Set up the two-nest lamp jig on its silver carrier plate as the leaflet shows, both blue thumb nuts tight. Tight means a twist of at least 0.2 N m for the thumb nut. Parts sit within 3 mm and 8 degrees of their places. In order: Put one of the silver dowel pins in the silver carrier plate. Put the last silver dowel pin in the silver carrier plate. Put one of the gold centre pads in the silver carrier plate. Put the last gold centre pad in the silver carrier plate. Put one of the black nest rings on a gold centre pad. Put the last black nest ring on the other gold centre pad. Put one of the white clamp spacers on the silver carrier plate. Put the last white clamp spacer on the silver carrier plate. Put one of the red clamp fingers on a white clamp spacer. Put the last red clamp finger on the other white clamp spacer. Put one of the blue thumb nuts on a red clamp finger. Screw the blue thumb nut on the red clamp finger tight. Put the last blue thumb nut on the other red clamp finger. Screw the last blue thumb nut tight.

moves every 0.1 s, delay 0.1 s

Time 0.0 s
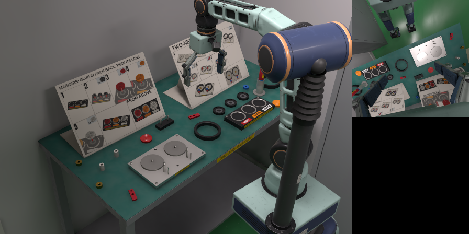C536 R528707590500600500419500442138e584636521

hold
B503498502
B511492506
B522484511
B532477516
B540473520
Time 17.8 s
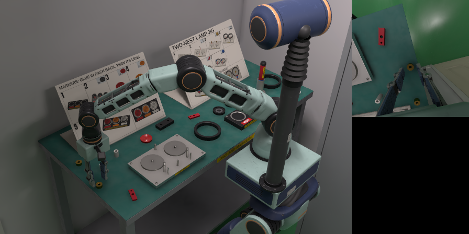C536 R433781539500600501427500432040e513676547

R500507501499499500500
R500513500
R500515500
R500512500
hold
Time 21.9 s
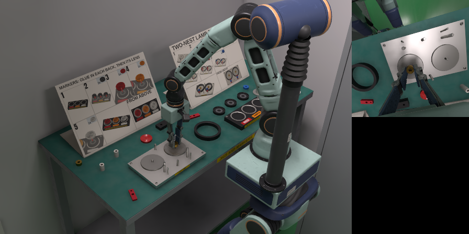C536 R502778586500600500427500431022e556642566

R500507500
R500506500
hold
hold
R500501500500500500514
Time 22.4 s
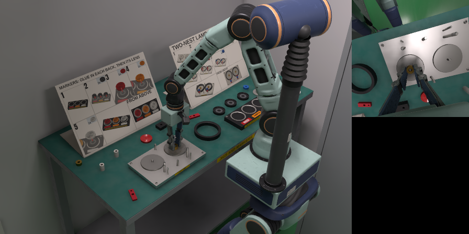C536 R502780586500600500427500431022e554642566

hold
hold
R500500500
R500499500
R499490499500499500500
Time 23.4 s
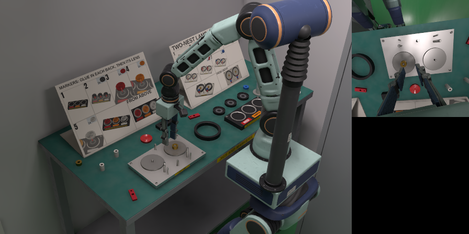C536 R492768581497600502447500415036e559640563

R446492469502461504500
R446497468501461505503
R446500469500461505500
R444503470499461505500
R442506474498462505500
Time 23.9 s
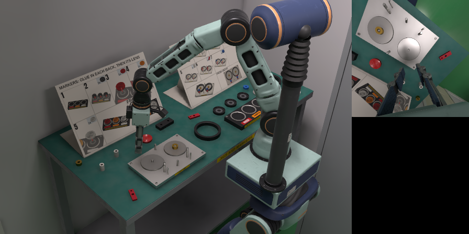C536 R462766564489599498519501402039e543648565

R441508480497464505500
R439510487497467505500e458535514
R439513495497470505500
R439517505497475504500
R443519517498481503500
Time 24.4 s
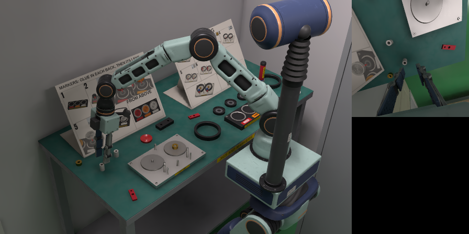C536 R429772558488598487571499430039e519670572

R450520524498487503500
R460518526499493503500
R473514522
R484509515500500501500
R492505508500500501500
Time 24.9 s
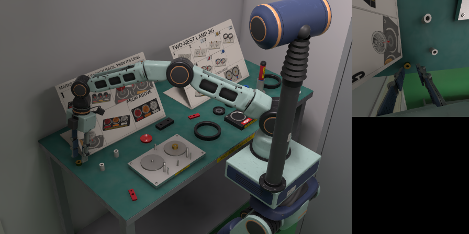C536 R411780569488598483580499441039e506696576

hold
hold
hold
R499506499
R498512497500501500500
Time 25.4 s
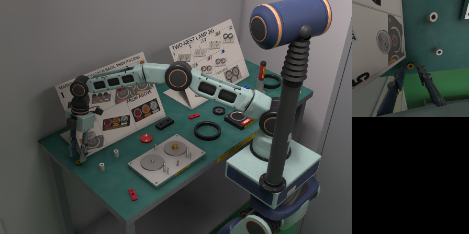C536 R410781570487598483580500441039e505697576

R498514496
R498512497
R499508498
hold
hold
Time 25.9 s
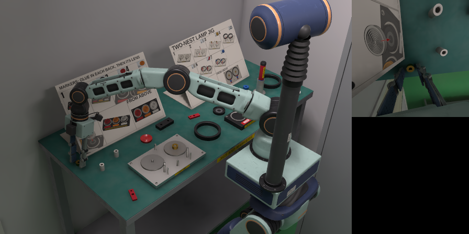C536 R409787568487598483580500440039e504700575

R500499500500500500473
hold
R500500500
hold
hold
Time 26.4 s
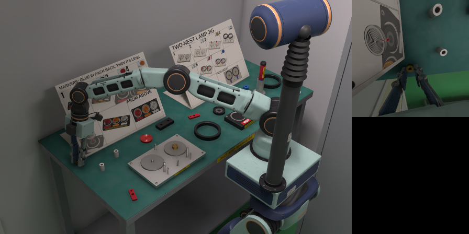C536 R409786568487598483580500440022e504700575

hold
hold
hold
R503491501
R508482502
R521473503
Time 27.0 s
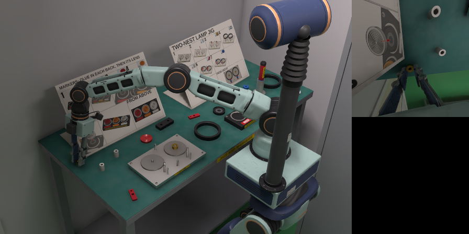C536 R411783569487598483580500440022e506695576

R535472503
R548474502
R556480500500499499500
R560486499
R560489498
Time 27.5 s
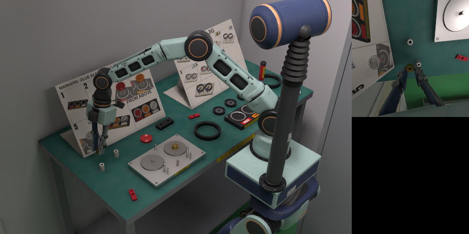C536 R436770570486598484580502440022e526665581

R560492498
R561494497
R561497497
R559501497
R551509496
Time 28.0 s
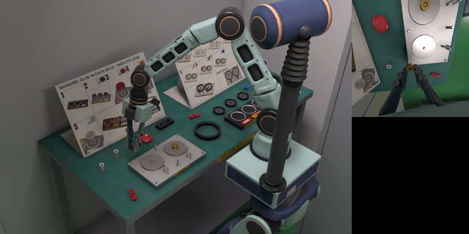C536 R469768568486598483580501440022e550647578

R538515495
R522518496
R509515497
R502509498
hold
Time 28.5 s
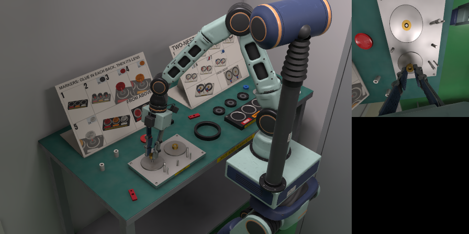C536 R480775566487598483580500440022e553645578

R500500500
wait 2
R500503499
R500506498
R500508498500500501500
R500508499
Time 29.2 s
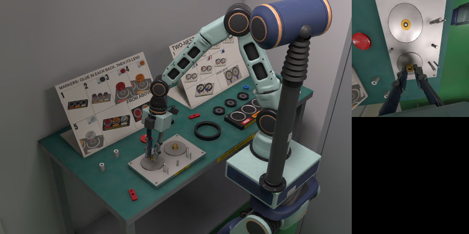C536 R480777565487598483580500440022e551646579

R500507500
R500506500
R500504500
hold
hold
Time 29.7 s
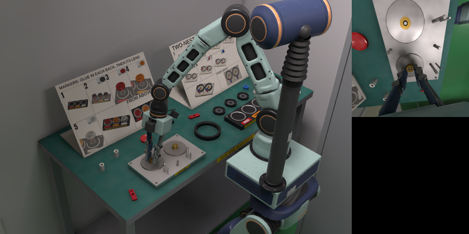C536 R480780565486598483580501440022e550647579

R500501500500500500514
hold
hold
hold
R500500500
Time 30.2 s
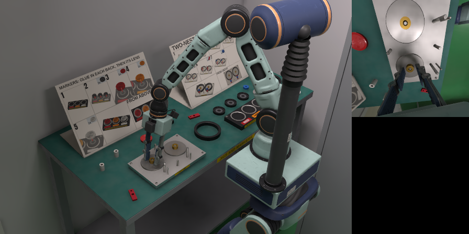C536 R480780565486598483580501440036e550647579

hold
R501496501
R502490502500501499500
R508485507502503498503
R517485516504506497500
R527486528505509496519
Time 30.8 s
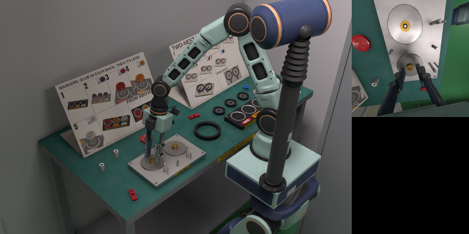C536 R483775568488598485578500438038e555644576

R535487539506512495500
R539492545506513494539
R542501547505514494500
R543509546503514495540
R545514543503514495535
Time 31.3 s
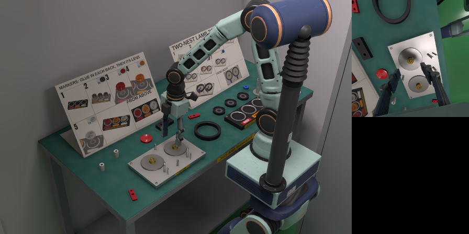C536 R503772590494600496561501421081e567639573

R547517541503513495537
R546518539502511496500
R544517537502509498514
R541516534501507499500
R532512527501505499500
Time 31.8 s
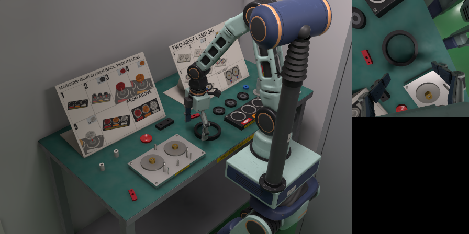C536 R528781611499600500543500410129e570640580

R521509520
R511504511501501500500
R505502504
hold
hold
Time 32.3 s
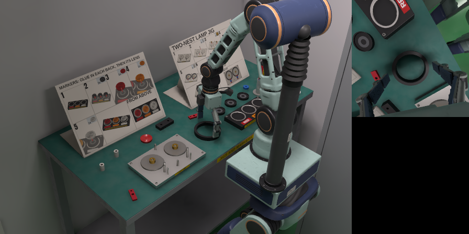C536 R537784618499600500539500408129e571641583

hold
hold
R500504500
R500509500499500499500
R500511500
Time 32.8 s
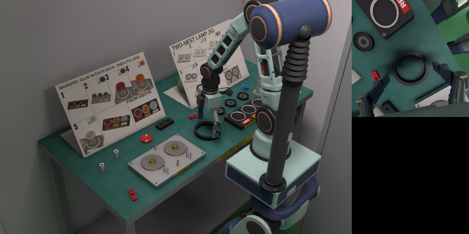C536 R537785618500600500540500408129e569642585

R500510500
hold
R500502500
hold
R500500500500499500472
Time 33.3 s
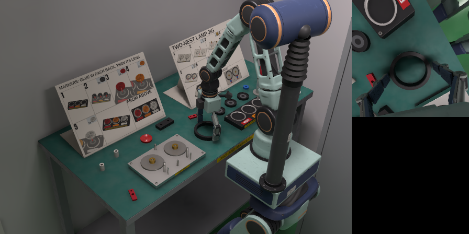C536 R537789618501600500540499408129e568643587

hold
hold
hold
hold
hold
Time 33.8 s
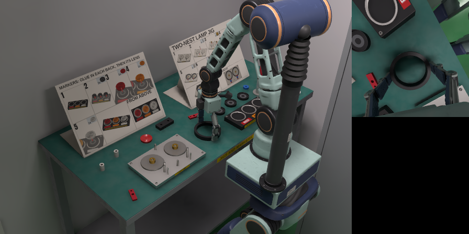C536 R537789618501600500540499409112e568643587

hold
hold
R495496499499503502500
R488491497499504503500
R478483490499500503500
R468476481499496502500
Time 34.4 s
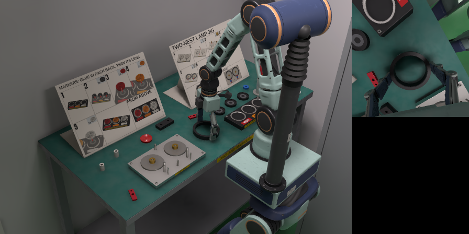C536 R533786617498600499537500407112e569641584

R461473472500494500500
R458475466501495498500
R455485463501503496500
R455496462501511495500
R463507463501509497500
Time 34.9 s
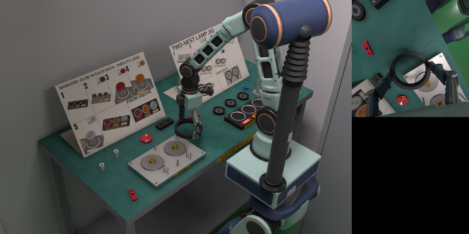C536 R511775600501600500539499408112e563641575

R476514465
R490514473499496503500
R499511483498493504500
R502506493498495503500
R501501499
